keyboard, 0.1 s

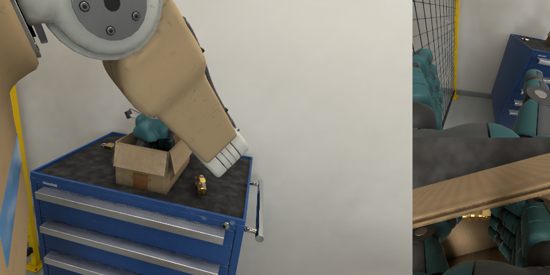R -159 382 787, -9 99 13, 45 -7 89, 47, tips 0 -47 181, 43 26 186, 14 26 186, -14 26 186, -43 26 186. L -882 386 400, 22 7 97, 96 -18 -21, 156, tips 0 97 180, 43 -93 183, 14 -93 183, -14 -93 183, -43 -93 183. Camera 1381, 3 32 95, 99 -11 0

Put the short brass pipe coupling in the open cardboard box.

R> z10 thumb 0 -13 1 index 0 7 1 middle 0 7 1 ring 0 7 1 little 0 7 1
